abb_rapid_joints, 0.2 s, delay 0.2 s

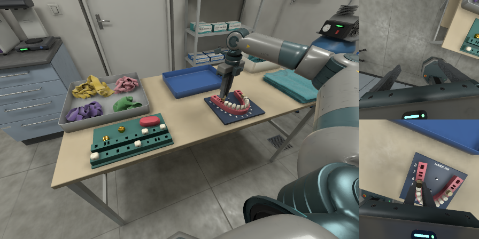R joints 96 69 -91 91 -88 95 15, 579 -535 92, 0 0 -100, 11 -99 0, 19. L joints 117 71 -85 116 112 -113 69, 441 421 264, 0 0 -100, 33 -94 0, 128. Torso joints 629. Base. Head -28 44. Camera 127 -38 518, 64 -33 -69, -46 -89 0
T_ROB_R: MoveAbsJ [96.1,69.1,-90.9,90.8,-88.0,94.8,15.5], vmax, fine, tool0;
T_ROB_R: g_MoveTo 18.8;
T_ROB_L: MoveAbsJ [116.5,71.5,-84.6,116.4,112.5,-113.0,69.4], vmax, fine, tool0;
T_ROB_L: g_MoveTo 128.0;
Set_torso [629.1];
Set_base [0.0,0.0,0.0];
Set_head [-27.6,43.8];

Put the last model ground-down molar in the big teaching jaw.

T_ROB_R: MoveAbsJ [95.4,69.5,-90.9,91.1,-87.9,93.8,15.9], vmax, fine, tool0;
T_ROB_R: g_MoveTo 0.0;
Set_head [-27.5,43.7];
